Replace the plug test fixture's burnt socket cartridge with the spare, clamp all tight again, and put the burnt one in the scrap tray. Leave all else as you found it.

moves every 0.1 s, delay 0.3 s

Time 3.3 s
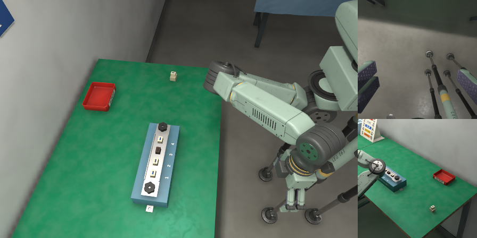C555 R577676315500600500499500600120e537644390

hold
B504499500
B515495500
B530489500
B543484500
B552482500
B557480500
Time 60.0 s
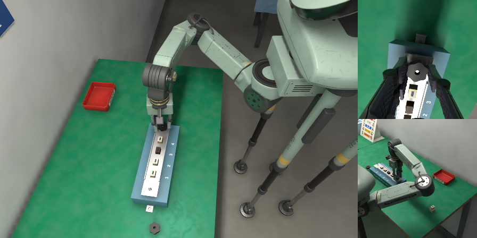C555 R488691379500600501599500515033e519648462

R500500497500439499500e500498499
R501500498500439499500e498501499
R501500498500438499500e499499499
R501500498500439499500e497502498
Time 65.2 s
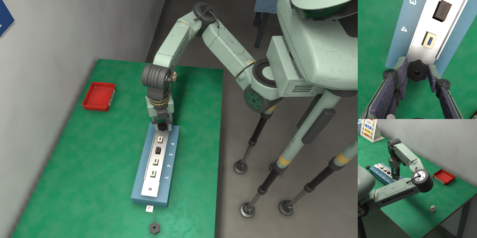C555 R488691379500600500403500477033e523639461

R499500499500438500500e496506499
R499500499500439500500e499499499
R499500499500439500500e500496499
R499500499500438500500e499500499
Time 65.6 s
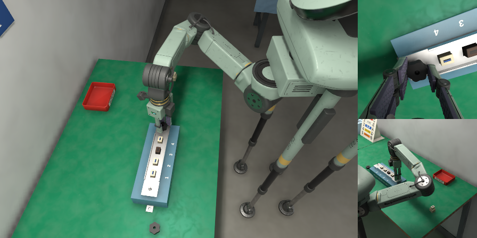C555 R488691379500600500464500407033e519648462

R499501498500438500500e499500499
R499501498500438500500e498503498
R499501498500439500500e500498499
R499501498500439500500e499500499
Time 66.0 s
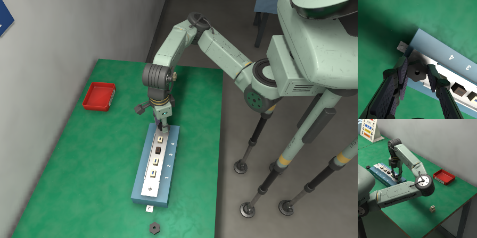C555 R488691379500600500538500408033e519648462

R499501498499438500500e501497500
R500501497499440500500e498503500
R500501497499439500500e499501499
R500501497499437499500e500500499
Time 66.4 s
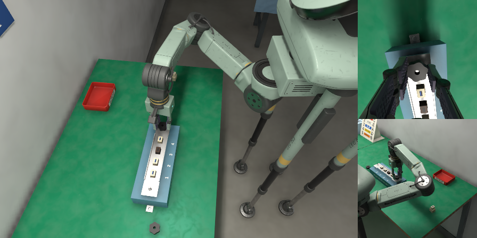C555 R488691379500600501599500483033e519648462

R500501497499439499500e500500499
R500501497500438499500e500498499
R501501498500440499500e498503499
R501501498500440499500e499501499
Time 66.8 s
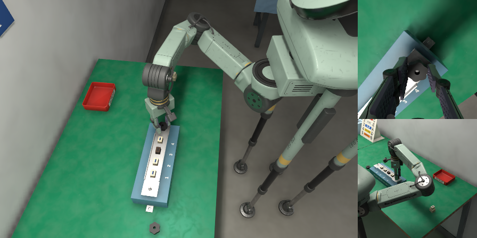C555 R488691379500600501583500555033e519648462

R501501498500438499500e497502499
R501501498500438499500e500497499
R501501498500442499500e498502499
R501501499500462500500
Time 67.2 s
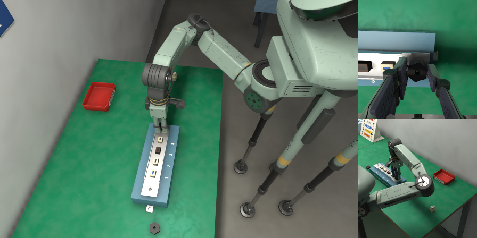C555 R487691379499600500500500600033e519648462

R501501499
R501501499500497500500
hold
R501501499500500500515
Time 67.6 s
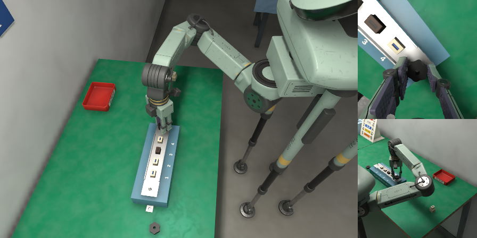C555 R488691379500600500432500573033e519649462

R501501499500502500511
R501500499500507500500
R500500500500527500500
R500500500500548500500
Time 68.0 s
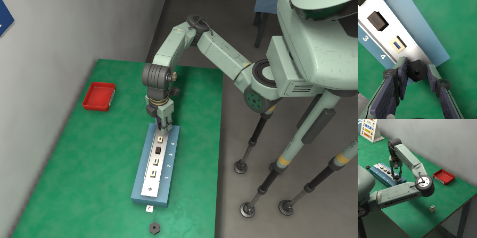C555 R488691379500600500430500571033e518649462

R500500500500558500500
R500500500500561500500
R499500500500561500500e506487499
R500500500499561500500e501499500
